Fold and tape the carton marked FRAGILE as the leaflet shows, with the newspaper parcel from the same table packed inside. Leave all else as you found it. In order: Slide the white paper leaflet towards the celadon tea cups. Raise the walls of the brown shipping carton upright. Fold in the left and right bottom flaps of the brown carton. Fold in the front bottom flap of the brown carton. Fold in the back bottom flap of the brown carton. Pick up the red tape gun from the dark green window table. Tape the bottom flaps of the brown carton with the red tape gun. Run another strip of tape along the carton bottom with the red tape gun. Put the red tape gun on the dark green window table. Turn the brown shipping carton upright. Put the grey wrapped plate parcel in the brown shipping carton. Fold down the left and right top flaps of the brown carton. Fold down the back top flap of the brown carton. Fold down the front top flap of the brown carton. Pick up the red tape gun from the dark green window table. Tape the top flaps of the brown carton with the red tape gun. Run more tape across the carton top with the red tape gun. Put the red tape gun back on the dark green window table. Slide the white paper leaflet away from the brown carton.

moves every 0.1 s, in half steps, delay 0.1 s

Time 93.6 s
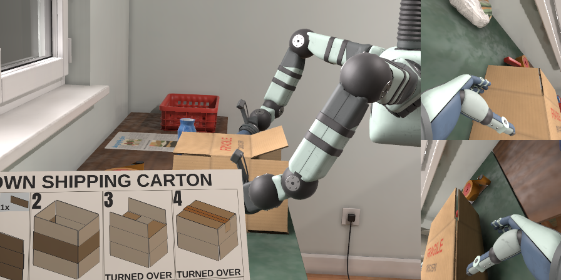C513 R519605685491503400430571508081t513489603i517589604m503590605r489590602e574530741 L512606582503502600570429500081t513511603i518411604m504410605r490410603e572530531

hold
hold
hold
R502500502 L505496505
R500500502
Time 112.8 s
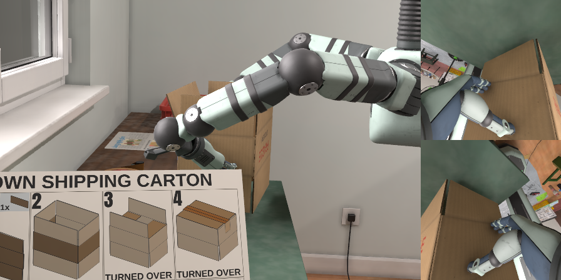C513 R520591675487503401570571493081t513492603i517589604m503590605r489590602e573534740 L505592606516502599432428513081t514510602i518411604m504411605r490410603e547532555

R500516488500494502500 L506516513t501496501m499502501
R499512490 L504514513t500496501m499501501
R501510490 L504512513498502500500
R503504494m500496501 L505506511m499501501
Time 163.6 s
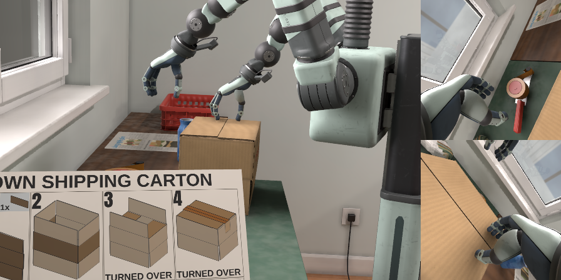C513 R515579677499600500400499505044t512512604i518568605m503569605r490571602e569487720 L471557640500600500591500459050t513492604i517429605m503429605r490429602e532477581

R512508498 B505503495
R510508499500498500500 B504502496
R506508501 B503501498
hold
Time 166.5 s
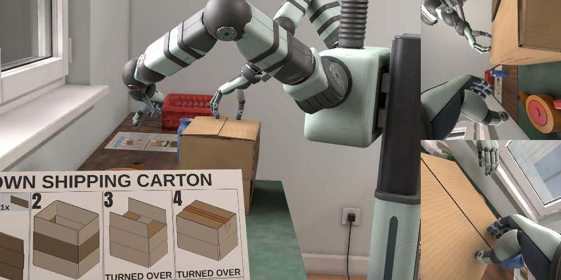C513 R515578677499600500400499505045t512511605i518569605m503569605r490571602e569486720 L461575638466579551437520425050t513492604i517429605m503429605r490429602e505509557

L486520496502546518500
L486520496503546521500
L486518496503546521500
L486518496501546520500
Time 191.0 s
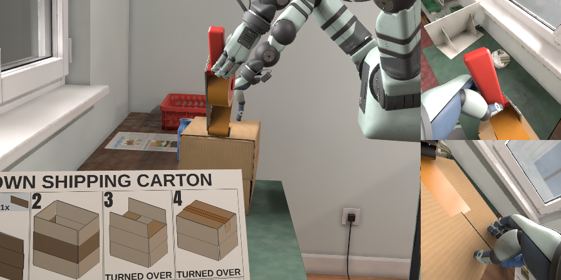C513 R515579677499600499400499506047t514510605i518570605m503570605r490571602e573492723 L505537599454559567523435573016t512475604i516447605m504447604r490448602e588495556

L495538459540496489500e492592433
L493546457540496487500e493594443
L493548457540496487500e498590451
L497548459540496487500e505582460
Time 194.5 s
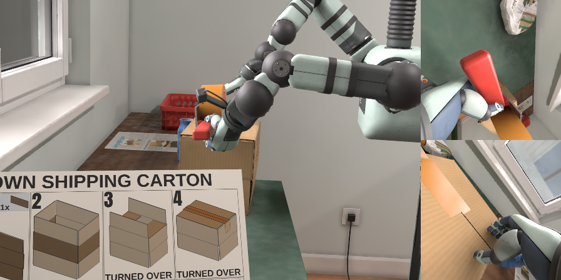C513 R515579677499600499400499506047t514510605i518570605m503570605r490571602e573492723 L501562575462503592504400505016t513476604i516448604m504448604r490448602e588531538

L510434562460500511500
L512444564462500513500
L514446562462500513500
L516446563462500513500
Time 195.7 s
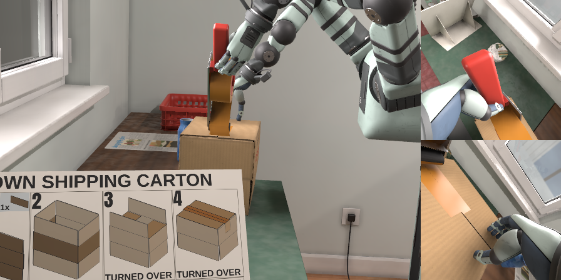C513 R515579677499600499400499506047t514510605i518570605m503570605r490571602e573492723 L507534607454559566523436573016t513476604i516448604m504448604r490449601e583494559

L505488523486500502500
L504494515479500503500
L503502504475500503500
L501504496473500503500e506476529
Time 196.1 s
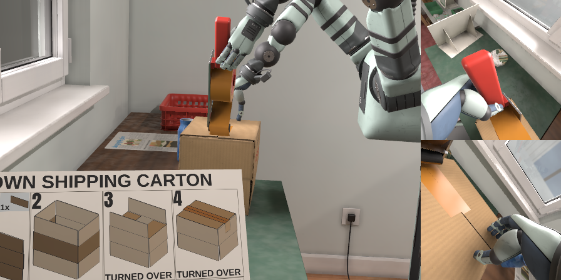C513 R515579677499600499400499506047t514510605i518570605m503570605r490571602e573492723 L507533610452567557525448582016t513476604i516448604m503448604r489448602e583488567

L499502492475500503500e513474528
L499502490484500502500i501525488m501509497r500504499e510488513
L501502490
Lt503462478i501527487m501510496r500504499
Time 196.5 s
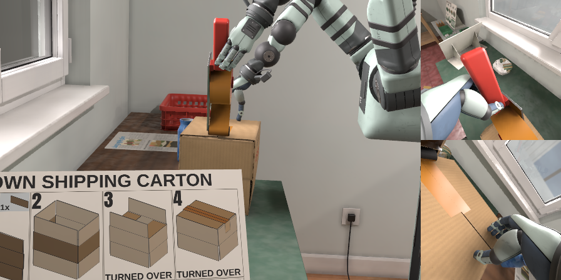C513 R515579678499600499400499506047t514510605i518570605m503570605r490571602e573492723 L507533607451574547525461588015t516474604i516446605m503448604r489450602e585484571

L502500498
hold
Lt501462478r501504499
hold
L500500498
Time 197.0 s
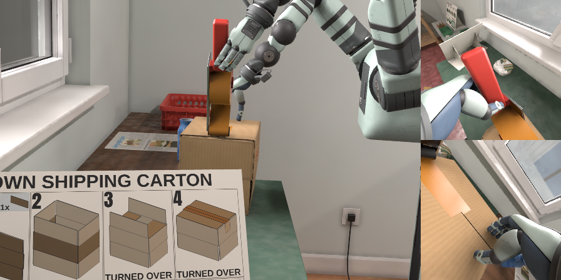C513 R515579677499600499400499506047t514510605i518570605m503570605r490571602e573492723 L507534607451574547525461588015t516474604i517446605m503448605r489450602e585484571

L499500494
L499498492
L501498494
L502498496t500462478r500505498
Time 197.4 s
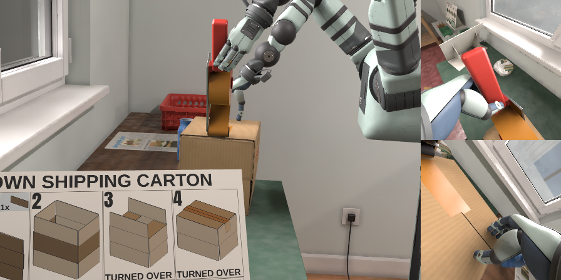C513 R515579677499600499400499506047t514510605i518570605m503570605r490571602e573492723 L506533605452574547525460588015t516474604i517446605m503448605r490450602e585485570

hold
hold
hold
L500508488518500498500
L499516474535500496500t499462478
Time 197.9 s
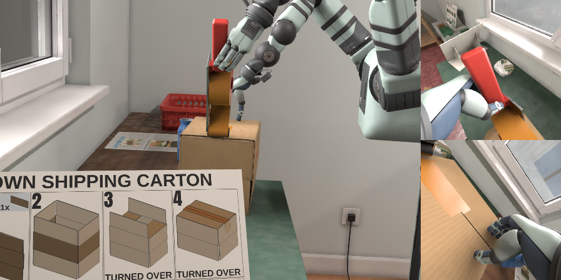C513 R515579678499600499400499506047t514510605i518570605m503570605r490571602e573492723 L506533604452573548525459588015t516474604i517446605m503448605r489450602e586487566

L499520464543500495500
L498520466543500493500
L497528463541500491500
L497538461540500487500
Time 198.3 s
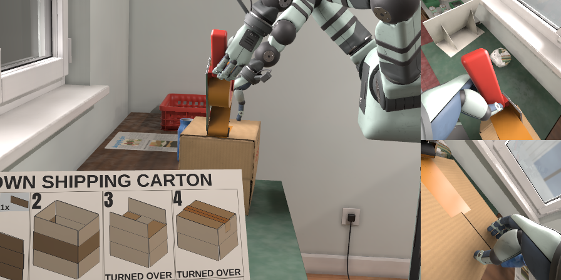C513 R515579677499600499400499506047t513510605i518570605m503570605r490571602e573492723 L506538597455557569522433570016t512475604i517447605m503447605r489448602e588501551

L495546457538498485500i500525488
L494550455540498485500e496588453
L495550457540500485500e497584461
L497550459540500485500e502572472
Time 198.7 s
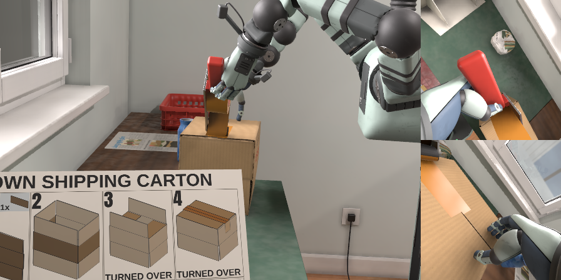C513 R515579677499600499400499506047t514510605i518570605m503570605r490571602e573492723 L504548588459538583513413547016t511475604i517447605m503447605r488447603e587518541

L497548463538498487500
L496548465540498487500
L496556467544500487500
L498566471550500490500t506461479m500512495r502510496
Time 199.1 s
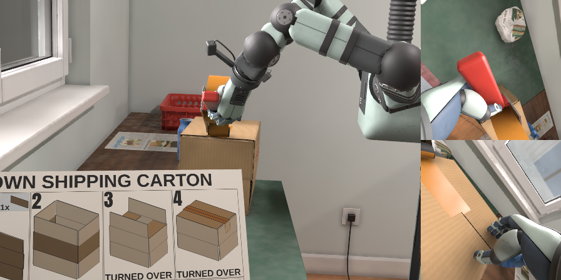C513 R515579677499600499400499506047t514510605i518570605m503570605r490571602e573492723 L503559580462516591503402519016t510475604i517447605m503446605r488446603e588530538

L497572473551500494500
L499572476549500494500
L501556476535500496500t507461478i500524488r501509497
L501536476520500499500
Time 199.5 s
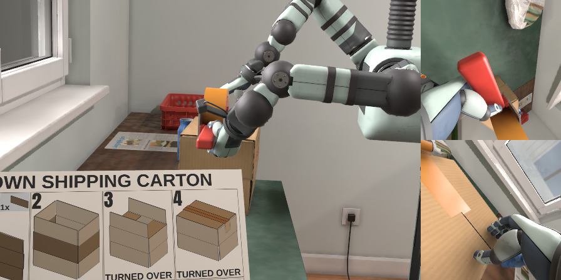C513 R515579677499600499400499506047t513510605i518570605m503569605r490571602e573492723 L502574574462486591497401484016t510475604i517447605m502446605r489447602e589539536

L499526476514500498500
L501526478512500498500
L502532486
L502536496
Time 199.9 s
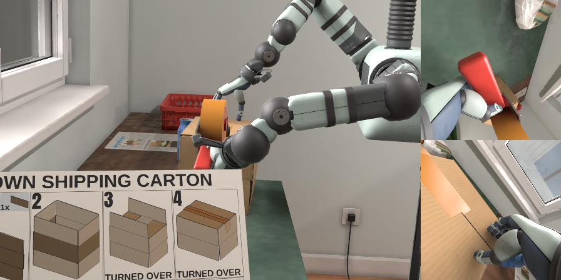C513 R515579677499600499400499506047t513510605i518570605m503570605r490571602e573492723 L501581568462478590496403474016t510475604i517448605m502447605r489447602e586540537

L504522502
hold
hold
R503510504 L499500504502500500500
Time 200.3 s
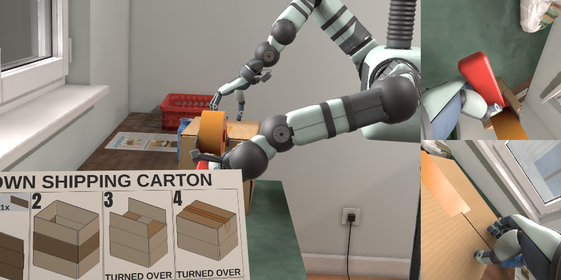C513 R515579677499600499400499506047t513510605i518570605m503570605r490571602e573492723 L501585568462478590497403475016t510475604i517448605m502446605r489447602e586541537

R503512504 L495504507502504500500
L496502512
L502498514
L506496513t508461478
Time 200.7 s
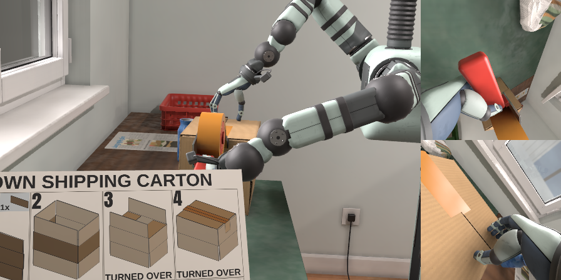C513 R514579677499600499400499506047t513510605i518569605m503569605r490571602e573492723 L500586569464478591496403475016t510475604i517448605m502447605r489447602e583540538

L507494511
L504494515
L504494517
L506494515
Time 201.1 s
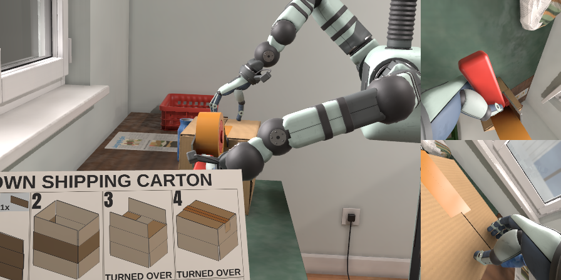C513 R514579678499600499400499506047t512509605i518569605m503569605r490571602e573492724 L500586570464478590496403475016t513476604i517448605m502448604r489449602e584541538

hold
hold
hold
L503498510
L505504511t504460477m501510496
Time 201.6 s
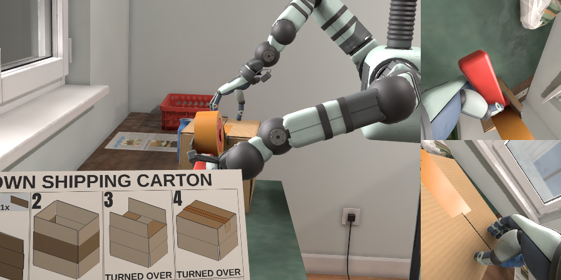C513 R514579678499600500400499506047t512509604i517569605m503569605r490571602e573492724 L500586570463478590496403474016t514476604i517448604m502448604r489449602e584541538

L505506511
L505506511
L505508511
L503510510
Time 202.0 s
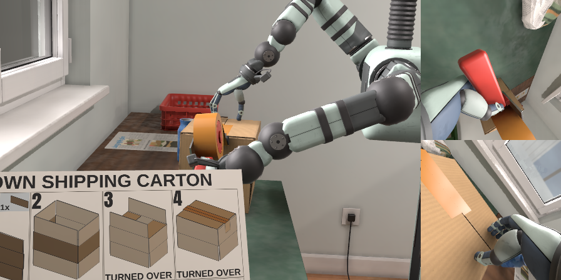C513 R514579678499600500400499506047t511509604i517569605m503569605r490571602e573492724 L500589571463477590496404474016t514476604i517447605m502448604r489450602e584542538

L503510510
L503510510
L503510510t501461478
L503510510
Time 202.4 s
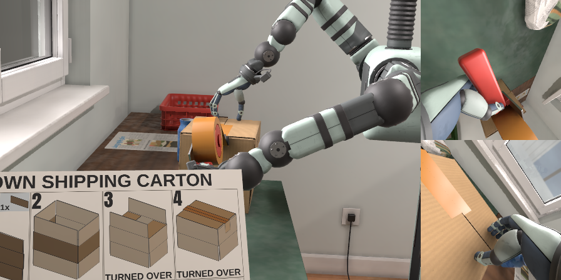C513 R514579678499600499400499506047t512509604i517569605m503569605r490571602e573492724 L500592571463477590496404474015t515475604i517447605m502448604r489450601e583543538

L503506508
hold
R506514503
hold
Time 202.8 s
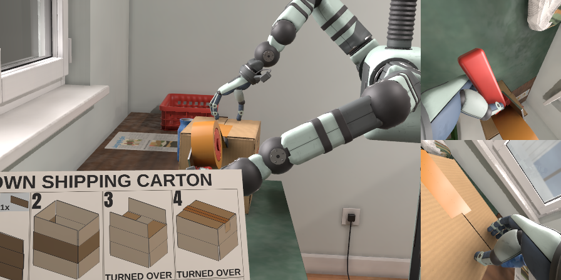C513 R514579678499600499400499506047t512509604i518569605m503570605r490571602e573492724 L500593571463477590496404474015t515475604i517446605m502448604r489450601e582543538

hold
L503494504
L502492498t499461478m501510495
L501492494
L501492492
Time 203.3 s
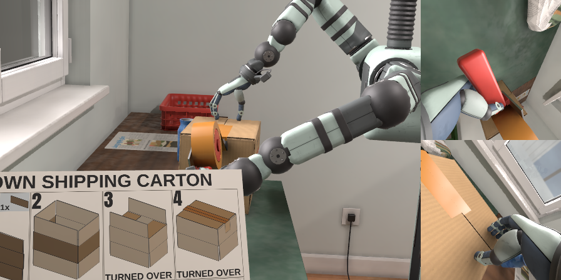C513 R514579677499600499400499506047t512510605i518570605m504570605r490571602e573492724 L500593570464477590496404474016t513475604i517447605m502448604r489449602e582543539

L502492496
L504492502
L505492511
L506494515
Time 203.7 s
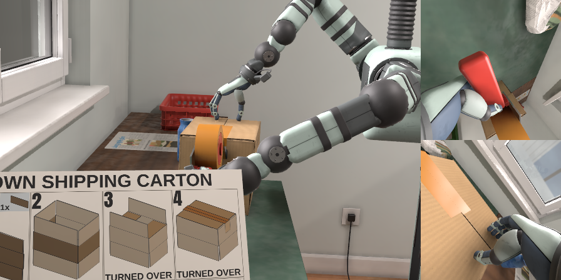C513 R514579677499600499400499506047t513510605i518570605m504570605r490571602e573492724 L499593569464477590496403474016t511475604i517447604m502447605r489447602e582543539

L506494517
L506494519
Lt505461478m501512495
hold
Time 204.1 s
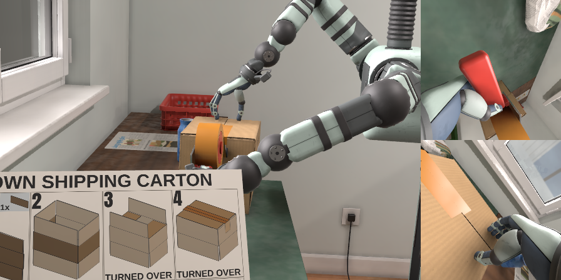C513 R515579678499600500400499506048t511509604i517569605m503570605r490571602e573492724 L500592570463477590496403474016t511475604i517447604m502447604r489448602e582543538

hold
L502486502498500500500
L499478492496500501500
L498472486496498501500
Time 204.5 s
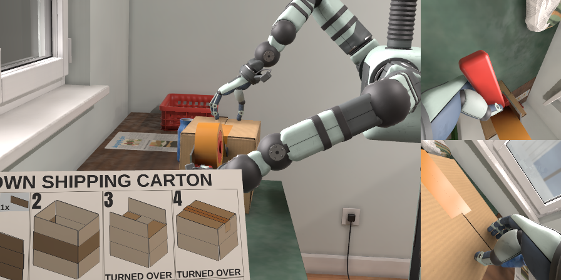C513 R514579677499600499400499506048t512509605i518570605m504570605r490571602e573492724 L499591570464479591496403476016t512475604i517447604m502447604r489448602e582541539

L501474480496498499500
L501476480496498499500
L500474482494500501500
L508452497485516504500
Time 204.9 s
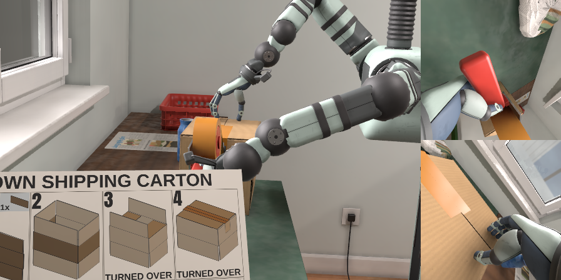C513 R514579677499600499400499506048t513510605i518570605m504570605r490571602e573492724 L498587565462483591497402480016t512475604i517447604m502447604r489448602e582538539

L517428510477532505500
L518416516473540505500
L518418516473542505500
L518416516471542504500
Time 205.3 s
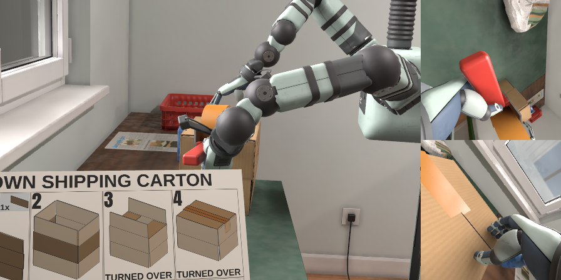C513 R514579677499600499400499506048t513509605i518570605m504570605r490571602e573492724 L501573565485499599498400499016t511475604i517447604m502447604r489448602e574520547

L516420516473538503500
L512450514486524502500
L505482509496510499500
hold
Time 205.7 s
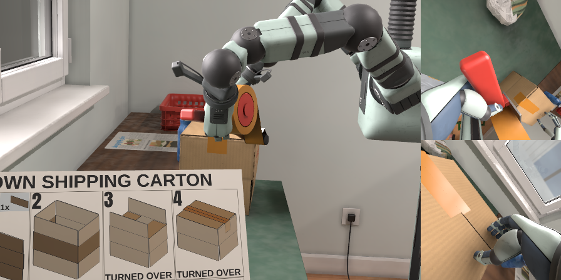C513 R514579678499600499400499505048t514509605i518570605m504570605r490571602e573492723 L504561568506515599502401515016t511475604i517447604m502447604r489448602e570509555

hold
hold
hold
L503500504
hold
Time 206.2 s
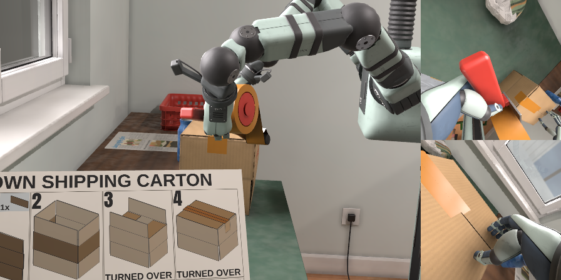C513 R514579678499600499400499506048t513509605i518570605m503570605r490571602e573492723 L504561567507515599502401515016t511475604i517447604m502447604r489448602e570509555

L503500504
hold
hold
Lt506461478
R503500504 L502470516493504505500
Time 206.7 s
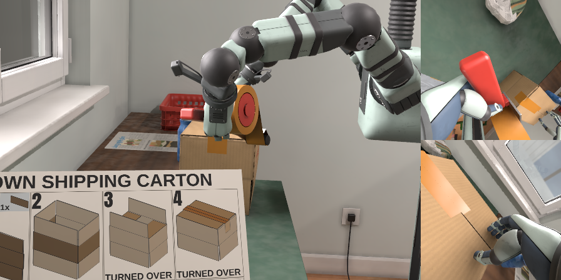C513 R514579678499600499400499506048t513509605i518570605m503570605r490571602e573492723 L504561568507515599502401515016t511475604i517447604m502447604r489448602e570509555

R503476504 L499420538478510515500
R503452504 L501390557465514522500
R505442505t500499500i500501500m500501500 L506392561463516523500
R512444518500498502500 L507400559463516523500
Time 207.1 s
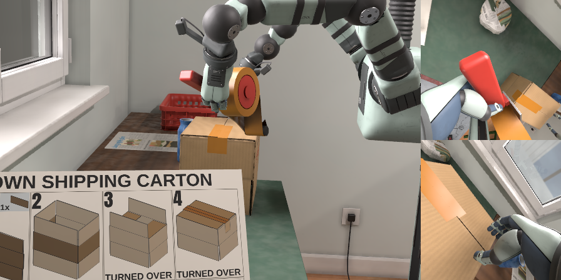C513 R515571678499600499400499506048t513509605i518570605m503570605r490571602e577488724 L504542577512539591519409536016t512475604i517447604m502447604r489448602e576493566

R521448543500494500500 L505402557463516521500
R528454566500492500500 L508416562467522522500
R533456577500490500500 L515442570473534521500
R535456577500490500500 L517470571477542519500
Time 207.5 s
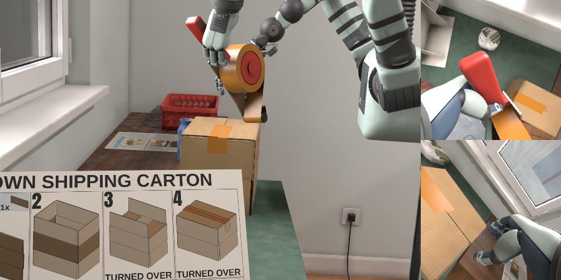C513 R520560690499600499400499500049t513509605i518571605m503571605r490571602e588485738 L505526589518563575541426552016t512475604i517447604m502447604r489448602e582480582

R533454575500492498500e552502565 L516486567477546519500
R531456573502492498500 L516496565477546519500
R531456575502490500500 L515502569476546517500
R531458575500490500500e543528562 L515512570476546517500e511488528
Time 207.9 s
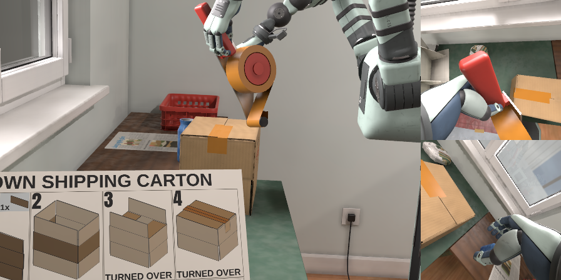C513 R526550706499600500400499493049t513509605i518571605m503571605r490571602e602486754 L508525603531579553569443545016t512475604i517447604m502447604r489449602e587475591

R527460574500492498500e526542564 L517522571475548519500e505496509
R519472559500494498500e517530540 L517534569473548519500e500500500
R509488527e507508511 L518542567472548517500e498500504
R503496504 L519534569469548518500e500498514
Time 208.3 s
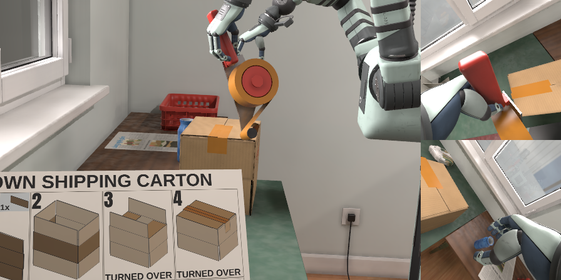C513 R530544717500600500401500488049t513509605i518571605m503571605r490571602e607493764 L511532618532592523589462526016t513475604i517447604m502447604r489449602e588474594

L519514571469550520500e503494525
L519498575469552520500e504494529
L520494579467552522500e504494533
L521500575465552524500e506496533
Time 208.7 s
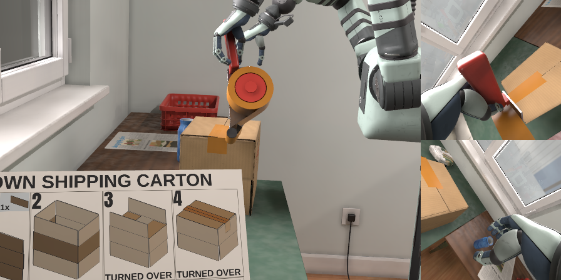C513 R530544717500600500401500488049t513509605i518571605m503571605r490571602e607493764 L514534633519598490598481496016t513475604i517447604m502447604r489450602e590473600

L521508571462552525500e506496531
L523518570460552527500e499500526
L523526570460554529500e483504522
L523536572458554531500e468510526
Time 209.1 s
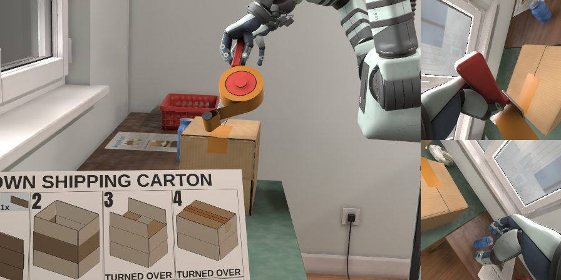C513 R530544717500600500401500488049t513509605i518571605m503571605r490571602e607493764 L517538647488591460591494460016t515476604i517447604m502448604r489452601e589472607

L525546572457552535500e455516537
L525558570459550539500t501460477r501503499e464518560
L526566568458548543500e473524587
L524566551465538536500e480530590
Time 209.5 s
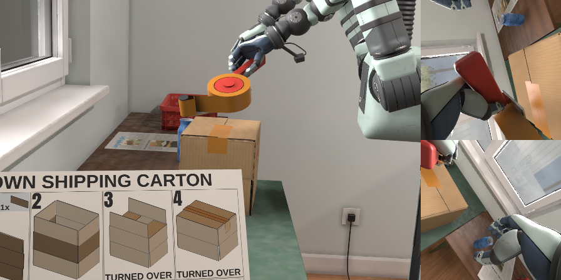C513 R530544717500600500401500488049t513509605i518571605m503571605r490571602e607493764 L521549662447566447571500429015t515476604i517447604m502449604r490452601e582477622

L513558524481518520500
L504540502493504507500
hold
L504502501
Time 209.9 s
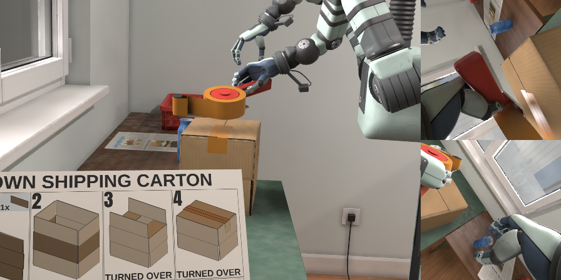C513 R530544717500600500401500488049t513509605i518571605m503571605r490571602e606493764 L522558665437557447564500423015t516476604i517447604m502449604r490452601e580481632

L504498502498500502500
Lt499460477
hold
hold
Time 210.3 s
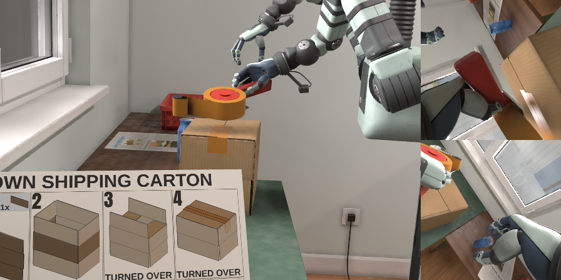C513 R530544717500600500401500488049t513509605i518571605m503571605r490571602e607493764 L522558665437557447564500423015t515476604i517447604m502449604r490452601e580481632

R504500502 L502498500
L502498500498500504500
hold
R504500502
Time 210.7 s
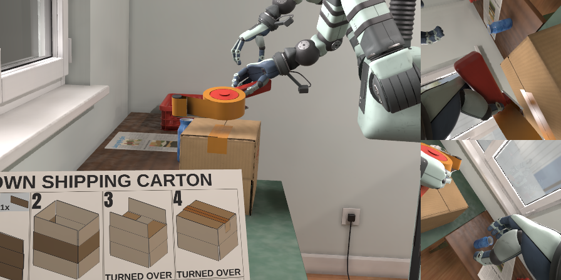C513 R530544717500600500401500488049t513509605i518571605m503571605r490571602e607493764 L521558665436556447564500423015t515476604i517447604m502449604r490452601e580481632

hold
L502502500
L502518500498500500500t498460477r500502500
L504536502
L505546505500500500500
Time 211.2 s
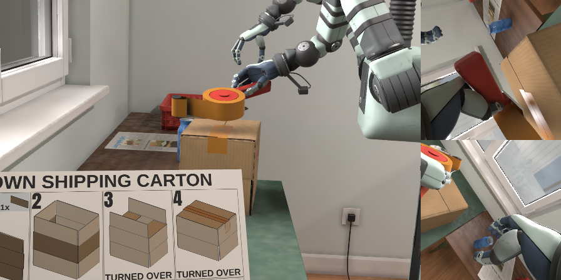C513 R530544717500600500401500488049t513509605i518571605m503571605r490571602e607493764 L521561664437556447564500423015t514476604i517447604m502448604r490452601e578482634

L505546505500500500500m502511494r501504499e469524520
L506534501502500498500e467522506
L504528501502500496500e476512497
L502524500503498494500e482508496
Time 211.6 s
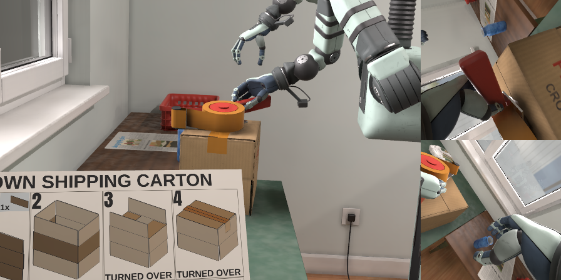C513 R530544717500600500401500488049t513509605i518571605m503571605r490571602e607493764 L522569665437558448564501423016t513476604i517447604m504448604r489451602e573487638

L502524500505498493500t500469486i499518492m500509496r501504499e485506494
L502518502505500495500t499488497i500506498m500503499r500502500
L502508500t501500500i500499500m500501500r500501500
Lt502500500m500499500
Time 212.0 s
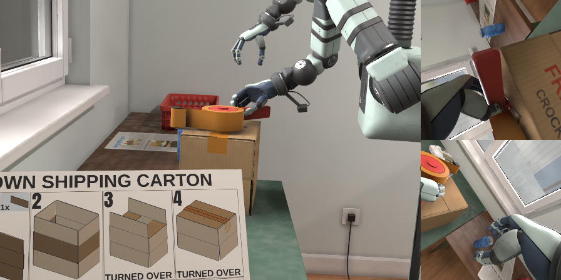C513 R530544717500600500401500488049t513509605i518571605m503571605r490571602e607493764 L522573665439560449564501423018t511477605i517448604m504447604r489449602e572488638

Li500499500r501500500
Lt501499499i500499500m500499499r501499500
Lt501501499i501497500m500497500r501497500
Lt501506499i501493500m500493500r500493500
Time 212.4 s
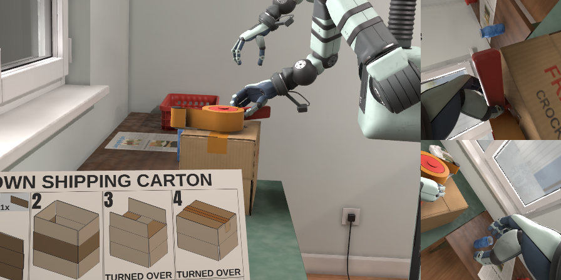C513 R530544717500600500401500488049t513509605i518571605m503571605r490571602e607493764 L522573665439561449564500423021t512479605i517446605m504446604r490447602e572488638

Lt501510500i500489501m499490501r500489500
Lt500510500i500487501m499488501r500486500
Lt499509500i500488500m499488500r500487500
Lm500493500r500492500
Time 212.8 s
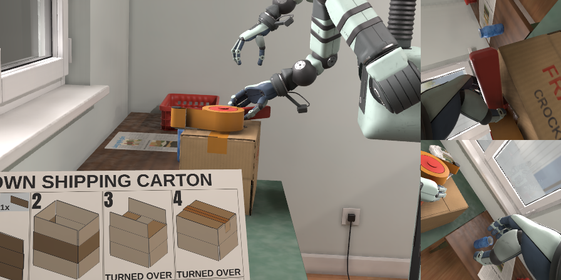C513 R530544717500600500401500488049t513509605i518571605m503571605r490571602e607493764 L522574665440561449564500423042t513488604i518433606m504434605r490434602e572488638

Lt500503500i500497500r500497500
Li500501500
hold
Li500501500
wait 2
L502496502
